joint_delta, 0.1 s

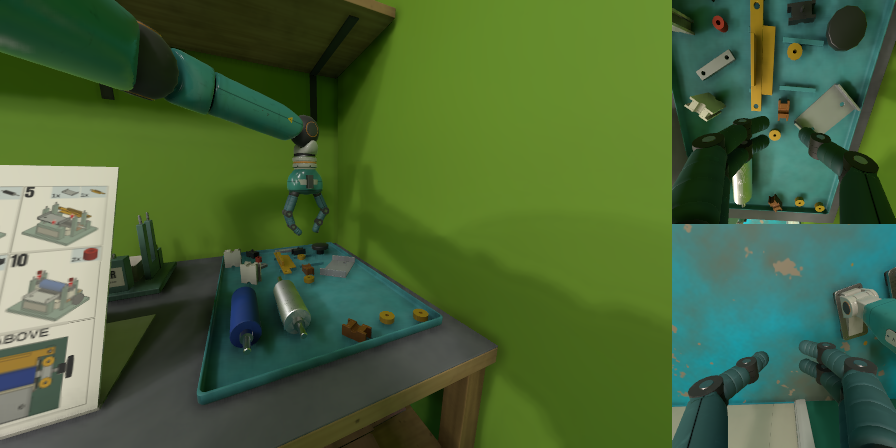R joints -1 34 -76 53 -31 -18 37, -83 -337 347, 0 0 -100, 34 94 0, 33, tips 0 -26 146, 12 24 147, -12 24 147. L joints 94 87 -88 71 -74 79 -16, 511 528 926, 0 0 -100, 95 -32 0, 32, tips 0 25 146, 12 -24 147, -12 -24 147. Torso joints 449. Base. Head 46 11. Camera 170 67 1046, 68 70 -19, 72 -70 0

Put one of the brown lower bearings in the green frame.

R500499500499500500500501t500500500i500500500m500500500 L478488473505507450502501t500500500i500500500m500500500 B500500500 E500500
